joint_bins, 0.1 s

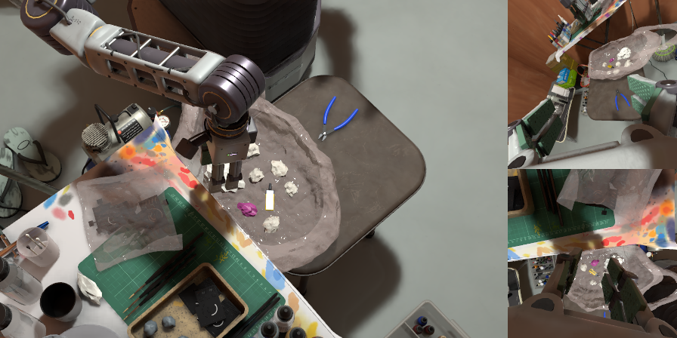R joints 72 58 -53 82 67 -112 -51, 619 -486 747, 0 -16 -99, -92 39 -6, 46. L joints 18 14 -18 136 46 -87 144, 489 16 775, 48 -71 -51, -86 -29 -41, 112. Torso joints 22. Camera 980 -718 1698, -31 27 -91, 64 77 1

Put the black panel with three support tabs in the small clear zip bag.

136 128 117 141 119 132 138 175 128 128 128 128 128 128 128 255 128
